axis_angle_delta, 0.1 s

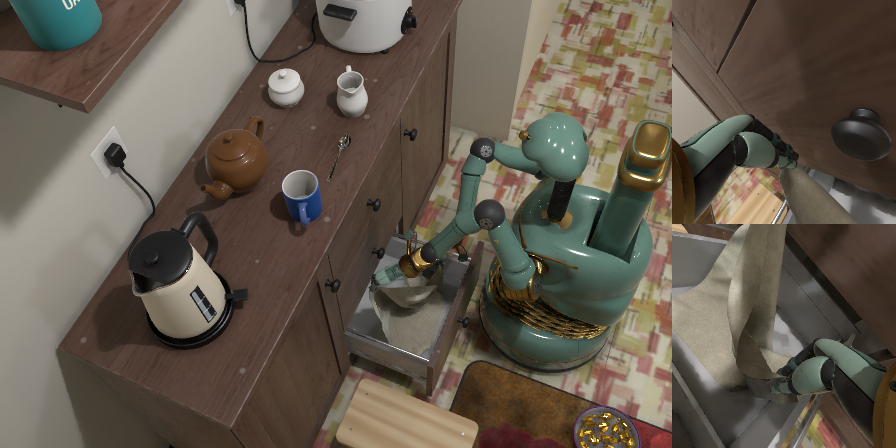R 328 75 234, -22 5 -97, 95 24 -20, 0, tips 12 34 106, 17 41 105, 2 39 106. L 442 281 393, 41 6 -91, -51 -81 -29, 0, tips 11 -36 106, 19 -39 104, 3 -42 107. Camera 16 1059 2068, 30 -46 -84, -90 -42 -10

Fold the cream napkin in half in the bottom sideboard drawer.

right thumb: 0.2 1.5 -0.5; index: -0.1 -0.9 -0.4; middle: 0.1 -0.5 -0.3
left position: 0.1 -0.4 0.8; rotation: -0.10 -0.35 -0.93 1.3; thumb: 0.2 -1.4 -0.4; index: -0.2 0.7 -0.3; middle: 0.1 0.8 -0.4
